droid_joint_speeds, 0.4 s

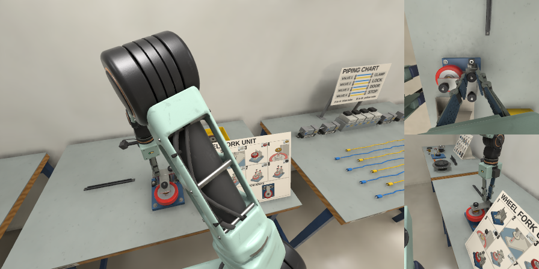R joints -37 33 -16 103 12 46 91, 476 212 130, 0 0 -100, 97 25 0, 25. Torso joints 452. Base. Camera 2 116 716, 73 -17 -66, -23 -97 0

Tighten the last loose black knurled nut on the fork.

[0.07, -0.01, 0.09, 0.00, -0.07, -0.01, -0.29, 0.89, 0.000, 0.000, 0.000, 0.000]
